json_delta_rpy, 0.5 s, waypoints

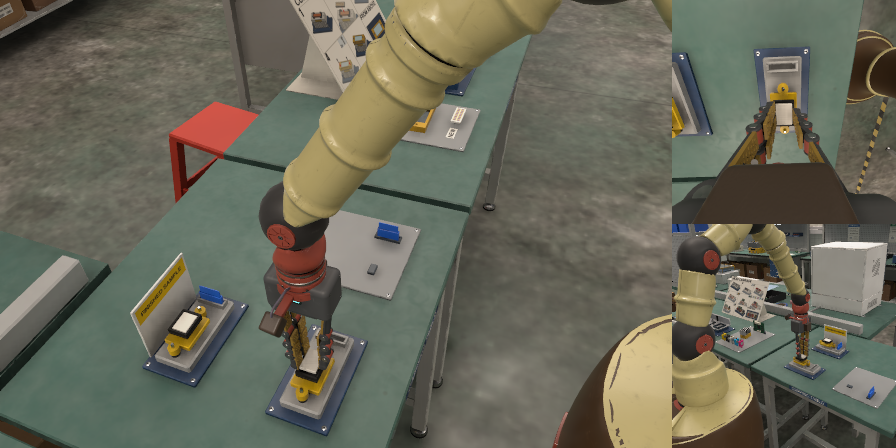R 554 120 86, 0 0 -100, -98 -18 0, 26. Camera 234 501 792, 42 -61 -67, -84 -54 -4

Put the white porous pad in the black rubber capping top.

{"arm": {"position": {"x": 0.5, "y": 1.5, "z": -1.7}, "rotation": {"roll": -0.1, "pitch": 0.0, "yaw": 0.1}, "grip": 0.16}}
